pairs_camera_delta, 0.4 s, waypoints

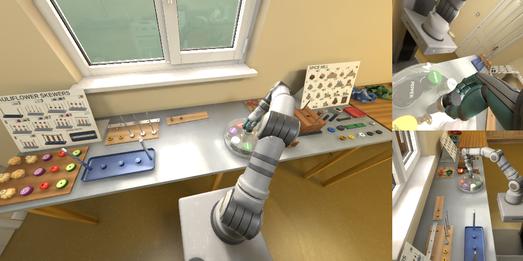R 283 -14 688, 0 65 76, -90 32 -28, 28, tips 13 19 104, 18 59 105, 3 58 105. Base. Camera 635, 0 -66 -75

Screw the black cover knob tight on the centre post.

position x=-1 y=-1 z=+0 rotation rx=+0.0 ry=+22.8 rz=+26.1 grip=-15 thumb thumb_x=+1 thumb_y=+11 thumb_z=-3 index index_x=-1 index_y=-7 index_z=-2 middle middle_x=+0 middle_y=-4 middle_z=-1
